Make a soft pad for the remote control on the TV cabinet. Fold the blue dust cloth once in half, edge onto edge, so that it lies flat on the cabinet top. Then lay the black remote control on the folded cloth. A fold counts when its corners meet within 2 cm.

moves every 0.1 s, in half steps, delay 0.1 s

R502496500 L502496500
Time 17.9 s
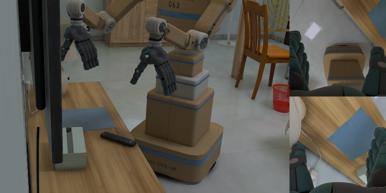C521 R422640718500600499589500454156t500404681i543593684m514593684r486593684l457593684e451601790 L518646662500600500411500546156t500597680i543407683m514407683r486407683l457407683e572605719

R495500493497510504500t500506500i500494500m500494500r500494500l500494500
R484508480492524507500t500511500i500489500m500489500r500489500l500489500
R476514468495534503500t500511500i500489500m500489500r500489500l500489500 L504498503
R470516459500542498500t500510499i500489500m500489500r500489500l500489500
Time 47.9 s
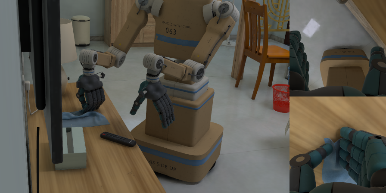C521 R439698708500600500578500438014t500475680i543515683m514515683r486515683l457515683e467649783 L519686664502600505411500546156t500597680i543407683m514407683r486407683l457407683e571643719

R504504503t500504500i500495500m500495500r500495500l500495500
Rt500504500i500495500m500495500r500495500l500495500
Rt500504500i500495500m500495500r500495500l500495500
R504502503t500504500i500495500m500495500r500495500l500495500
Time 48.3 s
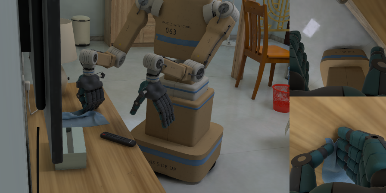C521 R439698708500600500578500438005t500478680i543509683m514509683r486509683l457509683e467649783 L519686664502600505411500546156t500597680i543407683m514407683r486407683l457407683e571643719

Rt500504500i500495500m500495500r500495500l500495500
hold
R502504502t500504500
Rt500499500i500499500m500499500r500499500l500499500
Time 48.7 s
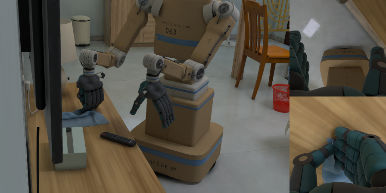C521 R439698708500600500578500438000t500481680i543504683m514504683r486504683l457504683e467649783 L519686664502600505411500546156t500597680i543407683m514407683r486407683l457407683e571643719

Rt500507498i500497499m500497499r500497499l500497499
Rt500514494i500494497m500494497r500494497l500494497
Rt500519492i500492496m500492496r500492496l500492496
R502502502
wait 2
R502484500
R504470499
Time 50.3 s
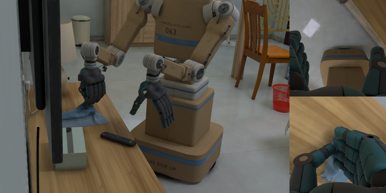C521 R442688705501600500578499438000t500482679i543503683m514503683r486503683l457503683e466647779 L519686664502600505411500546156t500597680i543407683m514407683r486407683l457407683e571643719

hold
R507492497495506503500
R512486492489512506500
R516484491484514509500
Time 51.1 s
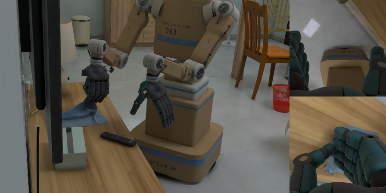C521 R446684701494599487565494424000t500482679i543503683m514503683r486503683l457503683e471650782 L519686664502600505411500546156t500597680i543407683m514407683r486407683l457407683e571643719

R532498472497532495500
R530508472503532495500
R528520473508532491500
R525532477512522492500
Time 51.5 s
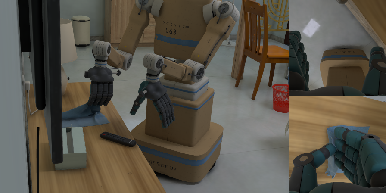C521 R453685695495599489544493410000t500482679i543503683m514503683r486503683l457503683e477650775 L519686664502600505411500546156t500597680i543407683m514407683r486407683l457407683e571643719

R523540480516512493500
R517534485511506494500
R510522492507502497500
R506510499502502498500
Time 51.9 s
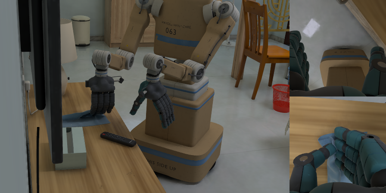C521 R456694690500600500535500406000t500482679i543503683m514503683r486503683l457503683e480647767 L519686664502600505411500546156t500597680i543407683m514407683r486407683l457407683e571644719

hold
R502496500
hold
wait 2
R506496491
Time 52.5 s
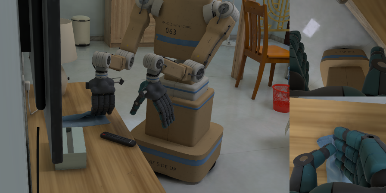C521 R457695690500600500534500406000t500482679i543503683m514503683r486503683l457503683e480647766 L519686664502600505411500545156t500597680i543407683m514407683r486407683l457407683e571644719

R510496480
R512496474
R511496478
R507496487
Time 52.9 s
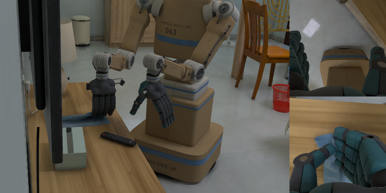C521 R458695686500600500534500406000t500482679i543503683m514503683r486503683l457503683e481645763 L519686664502600505411500545156t500597680i543407683m514407683r486407683l457407683e571643719

hold
hold
hold
Rt500515493i500495497m500495497r500495497l500495497
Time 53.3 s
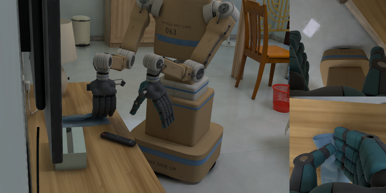C521 R459695684500600500534500406000t500482679i543503683m514503683r486503683l457503683e482644762 L519686664502600505411500546156t500597680i543407683m514407683r486407683l457407683e571644719

Rt500507497i500504499m500504499r500504499l500504499
Rt500497500i500512500m500512500r500512500l500512500
Rt500493501i500512500m500512500r500512500l500512500
Rt500491502i500514501m500516501r500515501l500514501
Rt500494502m500510501r500510501
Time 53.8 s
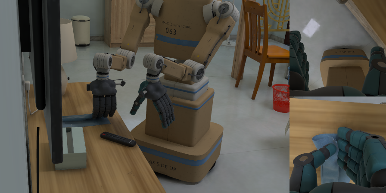C521 R459695684500600500534500406004t500482679i543512683m514512683r486512683l457512683e482644762 L519686664502600505411500546156t500597680i543407683m514407683r486407683l457407683e571644719

Rm500506501r500506501
Rm500502500r500502500
R506494493t500499500
R511492476
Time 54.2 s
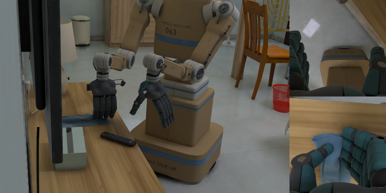C521 R459695684500600500534500406019t500476681i543521684m514521684r486521684l457521684e482644762 L519686664502600505411500546156t500597680i543407683m514407683r486407683l457407683e571643719

R514480470
R510460480
R500454500
R490464520496500501500
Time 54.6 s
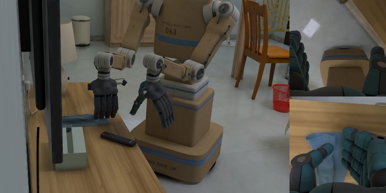C521 R461690679500600500534500406020t500476680i543521684m514521684r486521684l457521684e482641757 L519686664502600505411500546156t500597680i543407683m514407683r486407683l457407683e571643719

R480482535494502501500
R474496544491502502500
R472502545494502501500
R477502542503502496500
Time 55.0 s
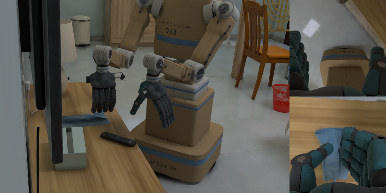C521 R457687686499600495533496406020t500476680i543521684m514521684r486521684l457521684e479645764 L519686664502600505411500545156t500597680i543407683m514407683r486407683l457407683e571644719

R482500529507502497500
R493498513
hold
hold
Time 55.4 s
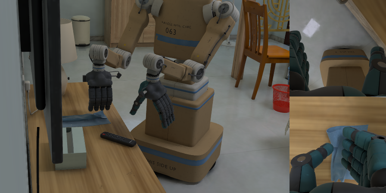C521 R453688692501600497532497405020t500476680i543521684m514521684r486521684l457521684e476646768 L519686664502600505411500545156t500597680i543407683m514407683r486407683l457407683e571643719

hold
R504514499t500505500i500495500m500495500r500495500l500495500
R507530497500502498500
R508532500t500505500i500495500m500495500r500495500l500495500
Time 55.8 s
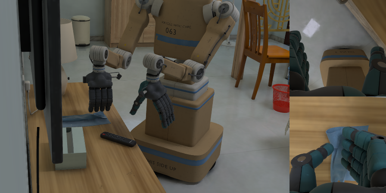C521 R454690691501600497532497405016t500477680i543519684m514519684r486519684l457519684e476646768 L519686664502600505411500546156t500597680i543407683m514407683r486407683l457407683e571643719

R506526499t500505500i500495500m500495500r500495500l500495500
R506522499t500503499i500499500m500499500r500499500l500499500
R506518499t500508497i500497499m500497499r500497499l500497499
Rt500512495i500495498m500495498r500495498l500495498
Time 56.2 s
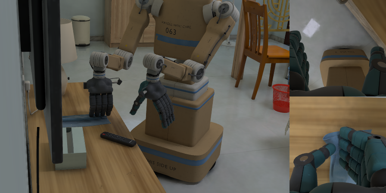C521 R455697691502600497531497405007t500482680i543515683m514515683r486515683l457515683e478648769 L519686664502600505411500546156t500597680i543407683m514407683r486407683l457407683e571644719

R502500500t500510496
Rt500506498i500497499m500497499r500497499l500497499
hold
Rt500499501
Ri500500501m500500501r500500501l500500501
R502498502t500498502i500501501m500501501r500501501l500501501
hold
R502498500t500498501
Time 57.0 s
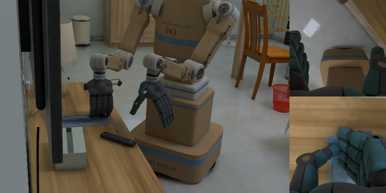C521 R455698691501600497531497405000t500488679i543511683m514511683r486511683l457511683e479648769 L519686664502600505411500546156t500597680i543407683m514407683r486407683l457407683e571643719

Rt500498501
R502498500t500498501
hold
Rt500497501
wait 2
R505498497t500494502i500505502m500505502r500505502l500505502
R506498491t500477503i500523503m500523503r500523503l500523503
R507498485t500460502i500542502m500542502r500542502l500542502
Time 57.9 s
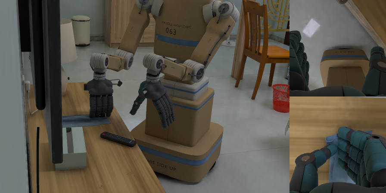C521 R455698691501600497531497405001t500485680i543512683m514512683r486512683l457512683e479648769 L519686664502600505411500546156t500597680i543407683m514407683r486407683l457407683e571643719

R508498483t500455500i500536501m500536501r500536501l500536501
R507500485t500458497m500527498r500527498l500523499
R505500487500502500500t500463495i500517498m500524496r500521497l500517498
R507498485t500471494m500513498r500512498
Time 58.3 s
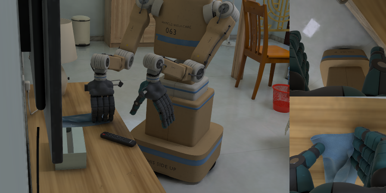C521 R457698686502600498531497405083t500444681i543553685m514553685r486553685l457553685e480646765 L519686664502600505411500546156t500597680i543407683m514407683r486407683l457407683e571644719

R508496483t500480495m500507499r500506499
R508494483t500500501m500501500
R508494483t500509503
R507496485t500511503
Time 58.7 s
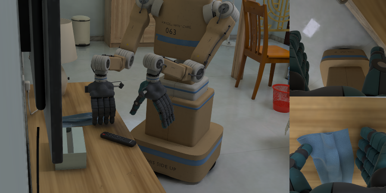C521 R458698683502600497531497405112t500424677i543561684m514561684r486561684l457561684e480644762 L519686664502600505411500546156t500597680i543407683m514407683r486407683l457407683e571644719

R507496485t500508502
R504498489t500505501
R503498495
R502500500
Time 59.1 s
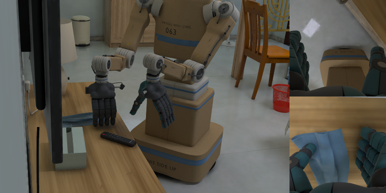C521 R459698680502600497531497405102t500434680i543561684m514561684r486561684l457561684e481642759 L519686664502600505411500546156t500597680i543407683m514407683r486407683l457407683e571644719

Rt500502500
hold
Rt500502500
Rt500502500
hold
Rt500502500
R502490502t500502500
R502480500
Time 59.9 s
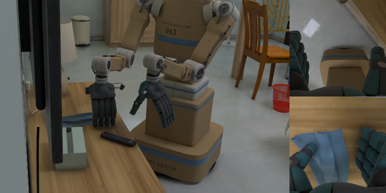C521 R459698680501600498531498405101t500435680i543561684m514561684r486561684l457561684e481642759 L519686664502600505411500546156t500597680i543407683m514407683r486407683l457407683e571643719

R502474500
R502470500t500500501
R502476502t500499500
R502486502
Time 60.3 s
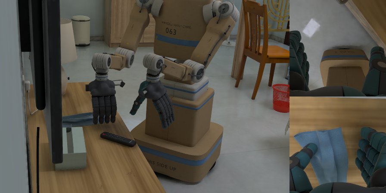C521 R459694679502600497531497405099t500436680i543561684m514561684r486561684l457561684e480642759 L519686664502600505411500546156t500597680i543407683m514407683r486407683l457407683e571644719

hold
hold
hold
R497494514502496502500t500506500i500495500m500495500r500495500l500495500
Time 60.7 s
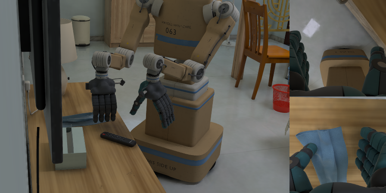C521 R459693680502600497531497405100t500435680i543561684m514561684r486561684l457561684e480642759 L519686664502600505411500546156t500597680i543407683m514407683r486407683l457407683e571644719

R492490527502494502500t500511500i500489500m500489500r500489500l500489500
R490492537502492500500t500512500i500488500m500488500r500488500l500488500
R489494543502490500500t500512500i500488500m500488500r500488500l500488500
R489496545500488500500t500512500i500488500m500488500r500488500l500488500
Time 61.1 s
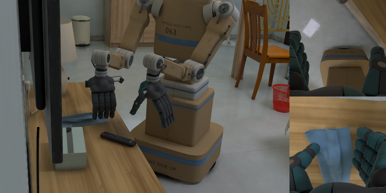C521 R457691687501600498537498407079t500445680i543550684m514550684r486550684l457550684e479645764 L519686664502600505411500546156t500597680i543407683m514407683r486407683l457407683e571644719

R489498545500488500500t500512500i500488500m500488500r500488500l500488500
R490500539502492500500t500512500i500488500m500488500r500488500l500488500
R492502529502494500500t500512500i500488500m500488500r500488500l500488500
R496500518t500512500i500487500m500487500r500487500l500487500
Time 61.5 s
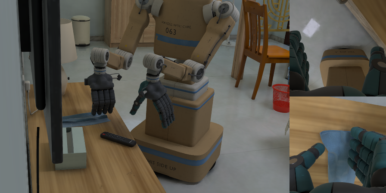C521 R454692695501600498543498410056t500456680i543537684m514537684r486537684l457537684e478648770 L519686664502600505411500545156t500597680i543407683m514407683r486407683l457407683e571643719

Rt500512500i500487500m500487500r500487500l500487500
Rt500512500i500487500m500487500r500487500l500487500
Rt500512500i500494500m500494500r500494500l500494500
Rt500512500i500494500m500494500r500494500l500494500
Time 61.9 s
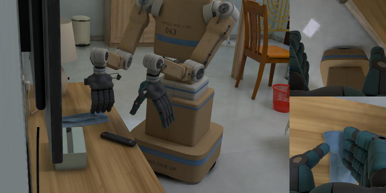C521 R454692696501600498543498410026t500469681i543521684m514521684r486521684l457521684e477649772 L519686664502600505411500546156t500597680i543407683m514407683r486407683l457407683e571643719

Rt500505498i500497499m500497499r500497499l500497499
Rt500502500i500498500m500498500r500498500l500498500
R500498500t500505500i500497500m500497500r500497500l500497500
R500508500t500504500i500495500m500495500r500495500l500495500
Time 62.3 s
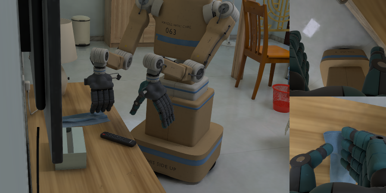C521 R454692696501600499543498410018t500475680i543519683m514519683r486519683l457519683e477649772 L519686664502600505411500546156t500597680i543407683m514407683r486407683l457407683e571643719

R502518500t500504500i500495500m500495500r500495500l500495500
R504520503t500505500
R502516500498498500500
R502510500t500504500
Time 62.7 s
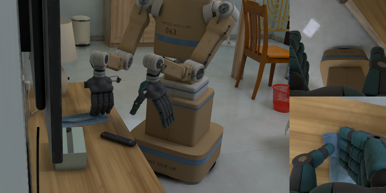C521 R454696696501600499543499410008t500480680i543514684m514514684r486514684l457514684e478649772 L519686664502600505411500546156t500597680i543407683m514407683r486407683l457407683e571644719

Rt500503499i500498499m500498499r500498499l500498499
Rt500506498i500496499m500496499r500496499l500496499
Rt500507497i500495499m500495499r500495499l500495499
Rt500505498i500497499m500497499r500497499l500497499
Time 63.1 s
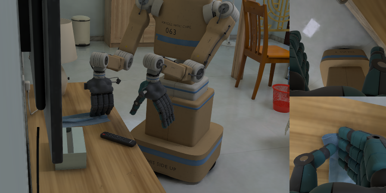C521 R454698696501600498544498410002t500484679i543511683m514511683r486511683l457511683e478650773 L519686664502600505411500546156t500597680i543407683m514407683r486407683l457407683e571643719

R502498500
R502500500t500500501
Rt500498501i500500501m500500501r500500501l500500501
R502500502i500501501m500501501r500501501l500501501
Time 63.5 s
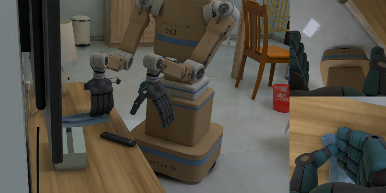C521 R454698696501600498544498410000t500487678i543509682m514509682r486509682l457509682e478650773 L519686664502600505411500546156t500597680i543407683m514407683r486407683l457407683e571643719

R502500500t500498501
R502502500t500498501
Rt500498501
Rt500497501
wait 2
R502502500t500497501i500502501m500502501r500502501l500502501
R505502495t500493501i500508501m500508501r500508501l500508501
R508502489t500488501i500514501m500514501r500514501l500514501
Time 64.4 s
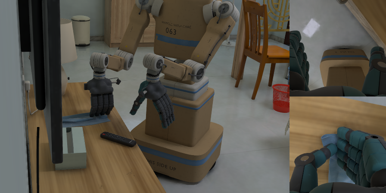C521 R454698696501600498544498410000t500485679i543509683m514509683r486509683l457509683e479650772 L519686664502600505411500546156t500597680i543407683m514407683r486407683l457407683e571643719

R509502488t500487501i500514500m500514500r500514500l500514500
R508502489t500487502i500512501m500515501r500514501l500515501
Rt500487502i500508501m500512501r500511501l500512501
Rt500489502m500510501r500509501l500510501
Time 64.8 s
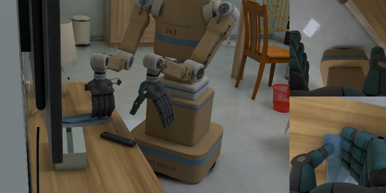C521 R455698693501600498544498410020t500476679i543522683m514522683r486522683l457522683e479649771 L519686664502600505411500546156t500597680i543407683m514407683r486407683l457407683e571643719

R502502502t500490501r500503500l500505500
Rt500490501l500502500
Rr500499500l500499500
Rt500499500i500499500m500501500
